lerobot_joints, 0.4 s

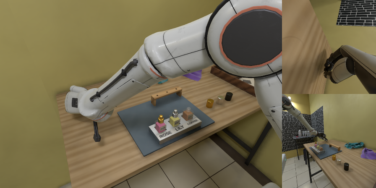R joints -34 33 100 -129 29 61, 756 322 38, 69 -44 -58, 53 85 0, 11, tips 21 47 176, 34 82 179, 9 77 178, -14 59 85, -30 57 77. Torso joints 417. Camera 112 348 513, 75 -33 -58, -42 -91 -3
{"j1.pos": -34.4, "j2.pos": 33.4, "j3.pos": 99.8, "j4.pos": -128.7, "j5.pos": 28.8, "j6.pos": 61.3, "grip.pos": 8, "thumb_x.pos": 21.0, "thumb_y.pos": 47.4, "thumb_z.pos": 176.5, "index_x.pos": 34.1, "index_y.pos": 82.3, "index_z.pos": 178.6, "middle_x.pos": 8.7, "middle_y.pos": 76.5, "middle_z.pos": 177.8, "ring_x.pos": -14.1, "ring_y.pos": 59.2, "ring_z.pos": 84.8, "little_x.pos": -30.4, "little_y.pos": 57.3, "little_z.pos": 76.8, "t1.pos": 416.5}

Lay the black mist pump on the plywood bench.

{"j1.pos": -34.7, "j2.pos": 33.7, "j3.pos": 100.0, "j4.pos": -129.5, "j5.pos": 29.4, "j6.pos": 62.1, "grip.pos": 0, "thumb_x.pos": 22.0, "thumb_y.pos": 51.3, "thumb_z.pos": 175.6, "index_x.pos": 32.9, "index_y.pos": 77.7, "index_z.pos": 177.1, "middle_x.pos": 8.9, "middle_y.pos": 76.7, "middle_z.pos": 178.2, "ring_x.pos": -14.3, "ring_y.pos": 59.0, "ring_z.pos": 84.1, "little_x.pos": -29.8, "little_y.pos": 57.4, "little_z.pos": 76.9, "t1.pos": 416.5}
